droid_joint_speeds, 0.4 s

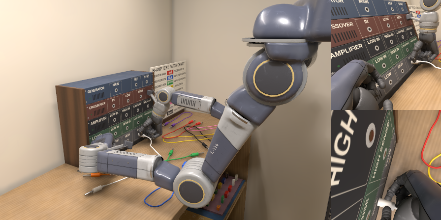R joints 7 41 -16 57 11 -73 117, 671 -167 852, 51 60 -61, -1 -71 -71, 1, tips 15 35 104, 19 58 107, 6 45 62, -10 43 55, -22 42 51. L joints 7 32 2 55 74 -67 -69, 610 67 888, 16 -64 -76, -61 54 -58, 11, tips 17 -28 107, 18 -66 108, 6 -43 74, -10 -40 66, -21 -39 59. Torso joints 614. Base. Camera 5 737 1311, 49 -83 -28, -86 -51 -1

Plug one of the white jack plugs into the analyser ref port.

[0.01, -0.06, 0.00, 0.10, -0.01, -0.04, 0.01, 0.98, -0.012, -0.041, 0.020, -0.007, 0.041, 0.026, 0.000, 0.000, 0.000, 0.000, 0.000, 0.000, 0.000, 0.000, 0.000, 0.00, -0.02, 0.00, 0.03, 0.00, 0.00, 0.01, 0.88, 0.000, 0.000, 0.000, 0.000, 0.000, 0.000, 0.000, 0.000, 0.000, 0.000, 0.000, 0.000, 0.000, 0.000, 0.000, 0.000, 0.001, 0.000, 0.001]
